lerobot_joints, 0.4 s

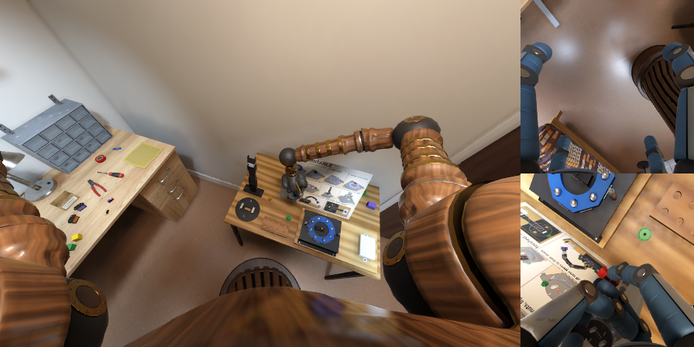R joints 44 78 -126 106 73 -79 20, 496 -264 133, -22 -26 -94, 61 72 -34, 0, tips 0 33 118, 14 0 179, 0 -5 153, -15 0 180. L joints 41 88 94 130 -87 -89 -9, -1 675 420, 1 -1 -100, 95 -32 1, 195, tips 0 110 179, 110 0 179, 0 -110 179, -110 0 179. Torso joints 517. Base. Camera 105 -5 989, 54 -8 -84, -13 -99 0
{"right_j1.pos": 43.7, "right_j2.pos": 78.3, "right_j3.pos": -126.3, "right_j4.pos": 106.2, "right_j5.pos": 73.5, "right_j6.pos": -78.5, "right_j7.pos": 20.4, "right_grip.pos": 0, "right_thumb_x.pos": 0.0, "right_thumb_y.pos": 33.0, "right_thumb_z.pos": 117.7, "right_index_x.pos": 13.9, "right_index_y.pos": 0.1, "right_index_z.pos": 178.7, "right_middle_x.pos": -0.1, "right_middle_y.pos": -5.3, "right_middle_z.pos": 152.6, "right_ring_x.pos": -14.7, "right_ring_y.pos": -0.5, "right_ring_z.pos": 179.5, "left_j1.pos": 40.5, "left_j2.pos": 88.5, "left_j3.pos": 93.7, "left_j4.pos": 129.6, "left_j5.pos": -86.7, "left_j6.pos": -88.7, "left_j7.pos": -8.9, "left_grip.pos": 100, "left_thumb_x.pos": 0.0, "left_thumb_y.pos": 109.8, "left_thumb_z.pos": 178.8, "left_index_x.pos": 109.9, "left_index_y.pos": 0.0, "left_index_z.pos": 178.8, "left_middle_x.pos": 0.0, "left_middle_y.pos": -109.8, "left_middle_z.pos": 178.8, "left_ring_x.pos": -109.8, "left_ring_y.pos": 0.0, "left_ring_z.pos": 178.8, "t1.pos": 516.9, "forward.pos": 0.0, "left.pos": 0.0, "turn_left.pos": 0.0}

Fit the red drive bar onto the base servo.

{"right_j1.pos": 43.9, "right_j2.pos": 78.4, "right_j3.pos": -126.3, "right_j4.pos": 106.2, "right_j5.pos": 73.5, "right_j6.pos": -78.4, "right_j7.pos": 20.2, "right_grip.pos": 0, "right_thumb_x.pos": 0.0, "right_thumb_y.pos": 33.9, "right_thumb_z.pos": 119.5, "right_index_x.pos": 3.1, "right_index_y.pos": -0.7, "right_index_z.pos": 173.0, "right_middle_x.pos": -0.1, "right_middle_y.pos": -12.0, "right_middle_z.pos": 146.5, "right_ring_x.pos": -4.0, "right_ring_y.pos": -0.1, "right_ring_z.pos": 174.3, "left_j1.pos": 40.3, "left_j2.pos": 88.5, "left_j3.pos": 93.6, "left_j4.pos": 129.9, "left_j5.pos": -86.7, "left_j6.pos": -88.6, "left_j7.pos": -9.0, "left_grip.pos": 100, "left_thumb_x.pos": 0.0, "left_thumb_y.pos": 109.8, "left_thumb_z.pos": 178.8, "left_index_x.pos": 109.9, "left_index_y.pos": 0.0, "left_index_z.pos": 178.8, "left_middle_x.pos": 0.0, "left_middle_y.pos": -109.9, "left_middle_z.pos": 178.8, "left_ring_x.pos": -109.9, "left_ring_y.pos": 0.0, "left_ring_z.pos": 178.8, "t1.pos": 516.9, "forward.pos": 5.5, "left.pos": -12.2, "turn_left.pos": -8.6}
